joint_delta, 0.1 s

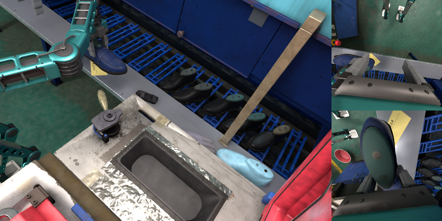R joints 95 28 -86 68 -98 105 -51, 562 -220 179, 0 -20 -98, 100 0 0, 60. L joints 116 2 -79 72 -68 108 -104, 407 -47 353, 0 0 -100, 0 100 0, 94. Torso joints 175. Camera 24 -863 860, 57 27 -78, 61 -77 18

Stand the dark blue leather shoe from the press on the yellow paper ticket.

R487408493411489480504492 L500501500502500499501500
